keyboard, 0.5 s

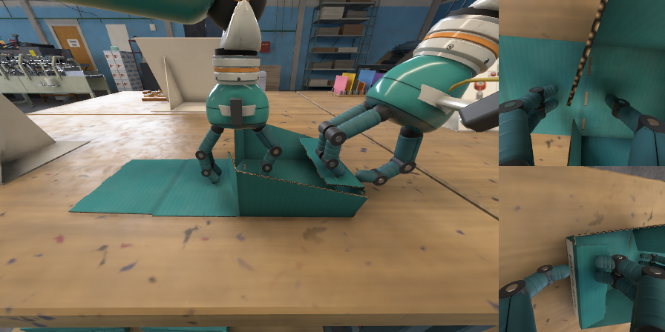R 137 139 195, -38 92 0, -92 -38 0, 30, tips 0 -24 129, 12 23 131, -12 23 131. L -17 169 249, -1 100 0, 100 1 1, 68, tips 0 43 144, 12 -42 145, -12 -43 145. Base. Head 0 32. Camera 1066, 0 53 85, 100 0 0

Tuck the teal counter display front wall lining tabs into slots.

R> d4 f14 l18 L> z2 index 0 -1 0
